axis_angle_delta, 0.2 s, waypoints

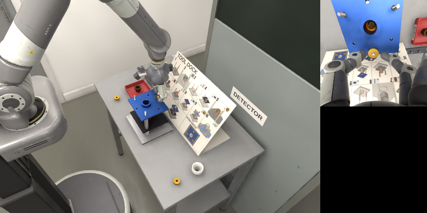R 561 25 1012, 0 0 -100, 15 99 0, 34, tips 0 -30 176, 30 122 159, 0 27 178, -30 125 157. Base. Camera 211 -651 1792, 31 58 -75, 88 -48 -1

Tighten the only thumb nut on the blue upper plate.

position: 0.0 0.0 0.0; rotation: 0.00 0.00 1.00 28.0; gripper: 3.3; thumb: 0.0 0.0 0.0; index: 0.0 0.3 -0.3; middle: 0.0 0.0 0.0; ring: 0.0 0.1 0.0
base: 0.0 0.0 0.0
